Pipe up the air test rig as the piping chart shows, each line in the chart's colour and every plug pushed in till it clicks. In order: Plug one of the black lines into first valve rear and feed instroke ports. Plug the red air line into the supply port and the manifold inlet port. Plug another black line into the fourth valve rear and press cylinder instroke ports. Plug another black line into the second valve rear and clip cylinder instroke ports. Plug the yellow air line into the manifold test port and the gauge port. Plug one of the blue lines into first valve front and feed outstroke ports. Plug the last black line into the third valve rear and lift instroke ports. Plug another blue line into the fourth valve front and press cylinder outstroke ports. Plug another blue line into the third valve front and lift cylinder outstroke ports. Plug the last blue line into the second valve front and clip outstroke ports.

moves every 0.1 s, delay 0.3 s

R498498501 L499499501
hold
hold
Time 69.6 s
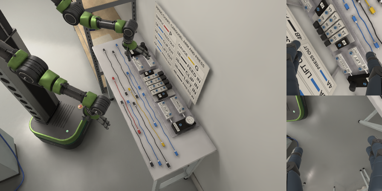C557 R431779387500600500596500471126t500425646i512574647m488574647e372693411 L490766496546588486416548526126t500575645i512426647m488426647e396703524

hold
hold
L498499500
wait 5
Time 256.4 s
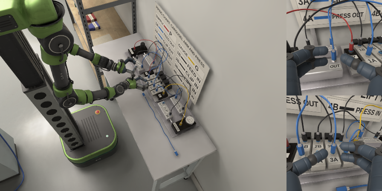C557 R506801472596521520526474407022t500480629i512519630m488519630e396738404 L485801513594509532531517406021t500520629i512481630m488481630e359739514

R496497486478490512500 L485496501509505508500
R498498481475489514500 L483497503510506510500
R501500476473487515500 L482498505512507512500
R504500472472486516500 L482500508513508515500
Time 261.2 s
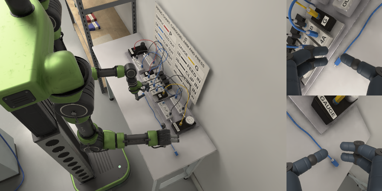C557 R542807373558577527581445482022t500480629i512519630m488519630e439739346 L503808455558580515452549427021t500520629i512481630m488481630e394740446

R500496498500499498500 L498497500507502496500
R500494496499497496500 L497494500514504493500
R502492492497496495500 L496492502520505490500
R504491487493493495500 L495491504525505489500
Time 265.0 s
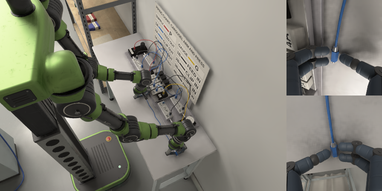C557 R548824358513598485591494540015t500484629i512516630m488516630e480732356 L499824462521595524414530458017t500518629i512483631m488483631e421736449

R499502499 L483500492497500509500
L488501494499500509500
L494501495501499511500
R498500500 L499501498501499510500
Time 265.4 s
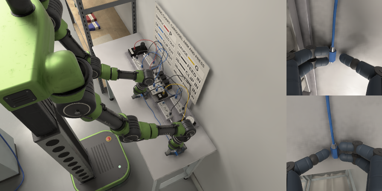C557 R548825358513598485591494540017t500483629i512516631m488516631e481731356 L494825460508598518411515457018t500518630i512483631m488483631e425735450

hold
hold
hold
Rt500499500
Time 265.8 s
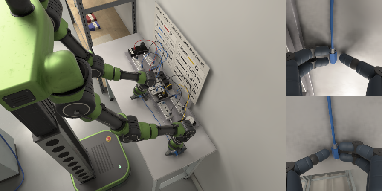C557 R548825358513598485592494540016t500483629i512516631m488516631e481731356 L492825459497598519410506456017t500518630i512483631m488483631e431733450

hold
Rt500505500i500495500m500495500 Lt500495500i500505500m500505500
R500500501t500504501 L500500500
R501501501t500504501i500495500m500495500 L501501500t500495500i500506500m500505500
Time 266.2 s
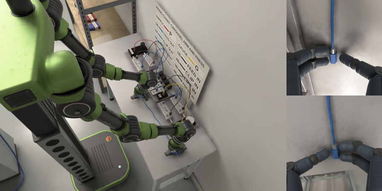C557 R548825358513598485591494540017t500483629i512516631m488516631e481731356 L492825459497598519410506456017t500518630i512483631m488483631e432733450

R501502502i500495500m500495500 L501502500t500495500i500506500m500506500
Rt500504498i500497498m500497498 L501502500t500501500i500500499m500505500
Lt500501500m500503500
R500501501t500505498i500497498m500497498 L501501500t500496498i500504498m500503498
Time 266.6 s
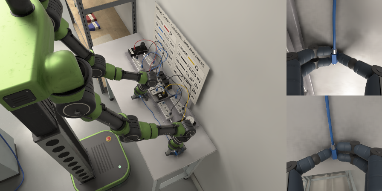C557 R548825358513598485592494540009t500486630i512512631m488512631e482731356 L493825459497598519410506456008t500513630i512488631m488489631e433732450

R500499501501500499500 L500499500500500499500m500501498
R500493502502500496500t500504499 L500493499502500496500i500504499
R499484503504500492500 L500484497504500492500m500502498
R497476503505500489500 L500477496505500489500
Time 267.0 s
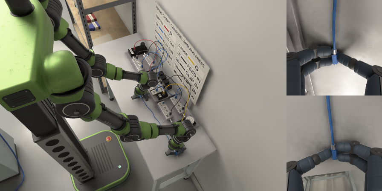C557 R548825359513598485592494540008t500487629i512512630m488512631e482731356 L493825459497598519410506456007t500513629i512488631m488490631e433732450

R495474503505500489500 L499474496505500489500t500496498i500504498m500504498
R495478502504500491500t500504498i500496498m500496498 L498479497504500491500t500495497
L499487498i500505498
Rt500505497i500495497m500495497 Lt500494496i500505497m500505497
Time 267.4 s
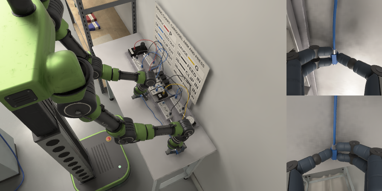C557 R548820360522597490590484539007t500488629i512512631m488511631e472735353 L494820458506597523411516457007t500513629i512488631m488489631e424736448

hold
Rt500506497i500494497m500494497
Lt500493497i500506497m500506497
hold
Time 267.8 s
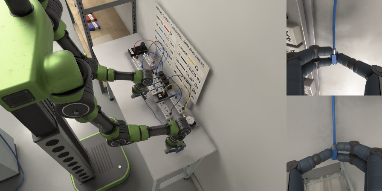C557 R548817360526596492590479539006t500489628i512512631m488511631e468736352 L494817458510596525412521457006t500512628i512489631m488489631e420736448

Rt500507497i500493497m500493496 Lt500493496i500507496m500507496
R498498500
Rt500507496i500492496m500492495 L499500500t500492495i500508495m500508495
hold
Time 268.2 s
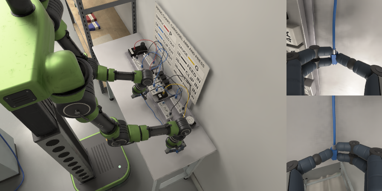C557 R548817360526596492590479539005t500489628i512512631m488511631e468736352 L494817458510596525412521457005t500511628i512489631m488489631e420737448

Rt500508495i500491494m500491494 Li500509495m500509495
hold
Lt500491495i500510494m500510494
Rt500509496i500490494m500489494
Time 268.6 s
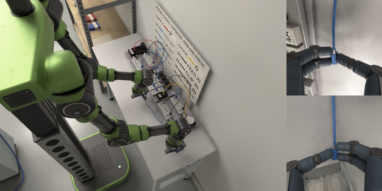C557 R548817360526596492590479539005t500490628i512511631m488511631e467736352 L494817458510596525412521457005t500511628i512489631m488489631e420737448

L499499500500500499500t500490495i500511494m500511494
R498497500501501499500t500509495i500489493m500489493 L499498500499499496500t500490494i500511493m500511493
R498493501502501498500 L498495501498496492500t500489494i500512493
R497488502504502497500 L497492501497493486500t500488492
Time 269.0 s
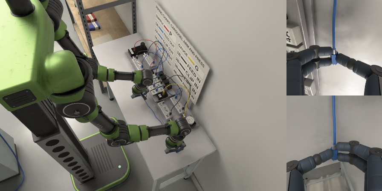C557 R548817360526596492590479539004t500490628i512511631m488511631e467736352 L494817458510596525412521457005t500511628i512489631m488489631e420737448

R496483504506502496500 L497488502495489480500t500487492m500512493
R495478507508503494500 L497484502494487474500
R494474510510504493500 L497481503494485471500
R492472515513505492500i500488493m500488492 L497479504493485469500t500487491i500513492m500513491
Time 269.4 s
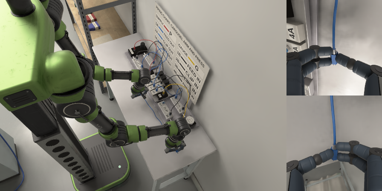C557 R547814361529596495590475537004t500490627i512511631m488511631e464737351 L494815458521595524418530451004t500510627i512489631m488489631e412738448

R491471520516506491500 L498478506493485468500i500514492
R488471527519507490500 L500477508493485468500t500486491m500514491
R486471534522507490500t500510495i500487492m500487491 L501476509493485468500t500486491i500515491
R483472541524508490500t500511494i500486491m500486490 L502476511492486468500
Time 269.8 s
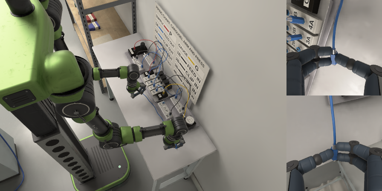C557 R545805365536593505589464528004t500490627i512511631m488511631e456739349 L494809459547586522441549436003t500509627i512489631m488489631e394740446

R481473548526509490500t500513492i500485489m500485489 L503476513492486468500t500485490m500515490
R479475554529510490500i500484489m500484488 L504477516492486469500
R478477559531510490500t500515489i500485490m500485490 L506478517491486470500
R479480563532511491500 L507480519491486471500
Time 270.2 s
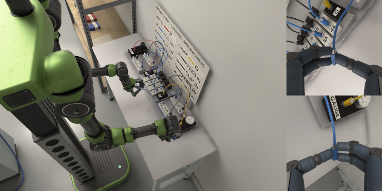C557 R541796378548585524586449509004t500490627i512511631m488511631e445740347 L495801462570567525471558424003t500509627i512489631m488489631e379738443

R479483566533511492500 L509482519490487473500
R480487567533511493500 L510485520490487475500
R482491566534512494500 L512487520490487477500
R485495563534512495500 L513490520490487479500
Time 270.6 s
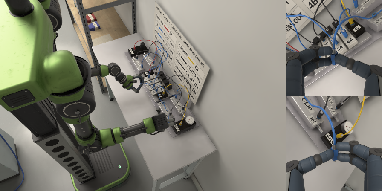C557 R535789398560568543579442481003t500491626i512511631m488511631e434739344 L498794468583546531502554416003t500509627i512489631m488489631e373736439

R487498560534513495500 L514492520490488480500
R491501555534513496500 L516495520490488482500
R495504550533514497500 L517498519490488484500
R499507542531514498500 L517501517490489486500
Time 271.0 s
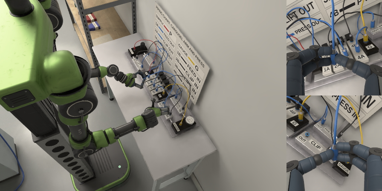C557 R530786419570546555571450451003t500491626i512511631m488511631e429738339 L503790474588529539525541412003t500509627i512489631m488489631e375737438

R503510536529514498500 L517502515490489488500
R506512527526513498500 L516503513491491489500
R508512520522512498500 L515504511492491491500
R507511513517510499500 L511504508494493493500
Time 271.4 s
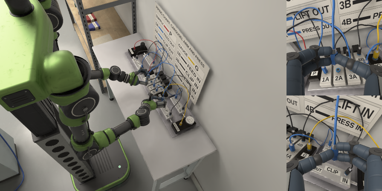C557 R529787435579524556561471426003t500491626i512511631m488511631e434739339 L508789480586519547542526413003t500509627i512489631m488489631e380738440

R506508508512508500500t500512493i500487492m500487492 L507503505496495496500
R503504504508505500500t500510495i500489493m500489493 L504502502
hold
R500500500
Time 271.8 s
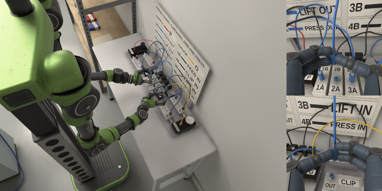C557 R532790440586511550551487415003t500491626i512511631m488511631e440739344 L513791484583516553551515415003t500509627i512489631m488489631e386739443

hold
L499499500
hold
hold
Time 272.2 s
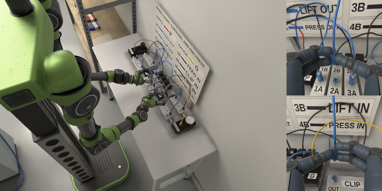C557 R533791441587509548549490413003t500491627i512511631m488511631e442740345 L513791484583516554552514416003t500509627i512489631m488489631e386739443

R499499499
hold
L500499499500500499500
hold
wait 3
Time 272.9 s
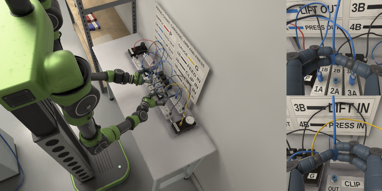C557 R533791441587509548549490413003t500491627i512511631m488511631e441740345 L513791484583515554552514416003t500509627i512489631m488489631e387739443

R500506500500500499500 L499506499500499498500
R500515500501500498500 L499514499500499497500
R500525501501499498500 L499524499501499495500
R500531501501499498500 L500530500501499494500
R500531501 L499531500
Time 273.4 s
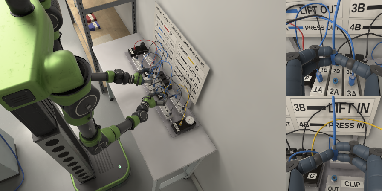C557 R533792441587509548549490413003t500491627i512511631m488511631e442740346 L513792484583514554552513416003t500509627i512489631m488489631e388739443

R500528500 L499528500
R499523499 L499523500
R499519499 L498519499
R499515499 L499515499
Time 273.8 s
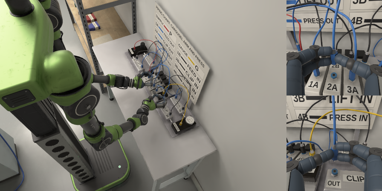C557 R533801441587507549550490414003t500491627i512511631m488511631e448739352 L514801484583509555554511416003t500509627i512489631m488489631e395740446

R499514499 L498513499
R499512499 L499511500
R499511498t500511493i500487492m500487492 L498511500
Rt500513491i500486491m500485491 L498510500
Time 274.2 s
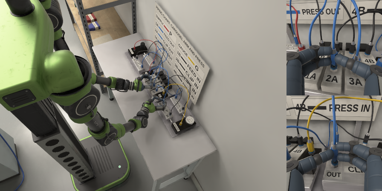C557 R533807441587506549550490414003t500491626i512511631m488512631e453739356 L514807484583509555554511416003t500509626i512489631m488489631e400739448

Rt500514490i500484490m500484490
R500506499
hold
hold
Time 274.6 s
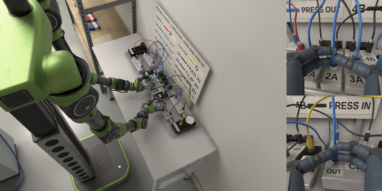C557 R533809441587506549550490414003t500491626i512512631m488512631e455738359 L513809484583508555554511416003t500509627i512489631m488489632e403739449

hold
hold
hold
hold
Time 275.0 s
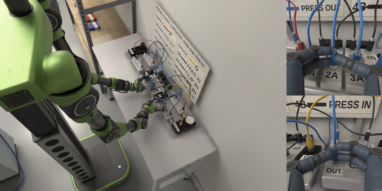C557 R533809441587506549550490414003t500491626i512512632m488512631e455738359 L514809484583508555554511416003t500509627i512489631m488489631e403739449

R499502499 L499501499
R499499499 L499498499
R499498499 L500497499
hold
hold
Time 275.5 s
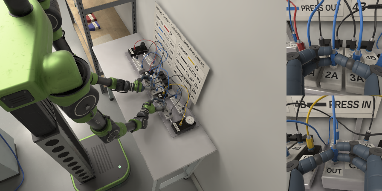C557 R533809441587506549550490414003t500491626i512512631m488512631e454738358 L514809484583509555554511416003t500509627i512489631m488489632e402739449

Rt500511493i500487492m500487492
Rt500510494i500488493m500488493
hold
hold
hold
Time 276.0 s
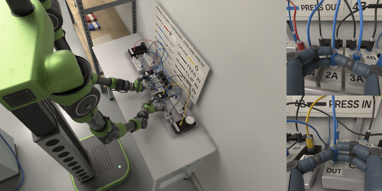C557 R533809441587507549550490414003t500491627i512512632m488512631e453739357 L514809484583509555554511416003t500509627i512489631m488489631e401740448

R500498499t500511493i500487492m500487492
Rt500513491i500486491m500486491
Rt500515490i500484490m500484490
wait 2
Rt500512491i500486491m500486491 Lt500487491i500514491m500514491
Rt500504497i500494495m500494495 L499498498t500496497i500506495m500506495
Rt500493501i500503498m500503498 Lt500507501i500496498m500496498
Rt500489503i500507499m500507499 L499499498t500510503i500493499m500493499
R499499499t500488504i500508500m500508500 Lt500512504i500492500m500492500
Lt500510503
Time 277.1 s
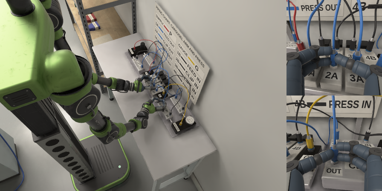C557 R533809441587507549550490414004t500491626i512512631m488511631e453738357 L514809484583509555554511416004t500509626i512489631m488489631e401739448

Rt500497501i500502500m500502500 L500501500t500508502i500498500m500498500
Rt500501500
hold
Lt500505502
